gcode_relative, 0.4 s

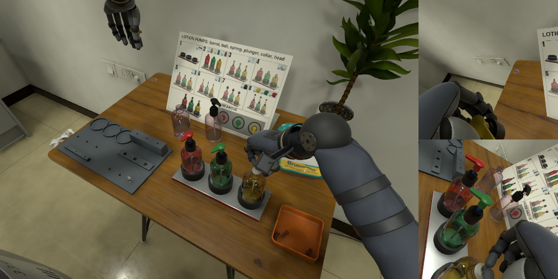R 517 -69 149, 0 0 -100, 43 90 0, 0, tips 17 38 106, 19 54 107, 7 44 68, -10 42 60, -21 40 55. L 591 362 332, 0 0 -100, -56 -83 0, 21, tips 16 -28 124, 22 -64 125, 5 -63 125, -13 -59 122, -28 -60 109. Base. Camera 174 -165 604, 57 39 -72, 56 -83 -1

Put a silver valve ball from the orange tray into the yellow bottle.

T1 G91 G1 X0.7 Y0.1 Z-1.3 A0.0 B0.0 C0.0 S0.5
T1 M100 (thumb) -0.2 -3.5 1.0
T1 M100 (index) -0.1 2.5 1.3
T2 G91 G1 X0.0 Y0.0 Z0.0 A0.0 B0.0 C0.0 S5.7
